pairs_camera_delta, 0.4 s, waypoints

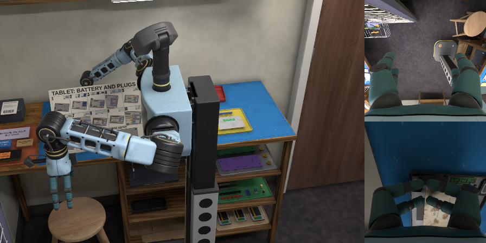R -491 -26 2362, -12 82 56, -24 -57 79, 2, tips 19 -9 109, 19 9 109, -19 9 109, -19 -9 109. L -343 195 1328, 0 81 59, -16 -58 80, 112, tips 19 66 131, 19 -66 131, -19 -66 131, -19 66 131. Base. Camera 2227, 1 -81 -59

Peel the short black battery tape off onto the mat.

R: position x=+3 y=+4 z=-4 rotation rx=+2.0 ry=+4.0 rz=-6.0 grip=+1 thumb thumb_x=+0 thumb_y=+0 thumb_z=+0 index index_x=+0 index_y=+0 index_z=+0 middle middle_x=+0 middle_y=+0 middle_z=+0 ring ring_x=+0 ring_y=+0 ring_z=+0 | L: position x=+0 y=+0 z=+0 rotation rx=+0.0 ry=+0.0 rz=+0.0 | base forward=+0 left=+0 turn_left=+0.0
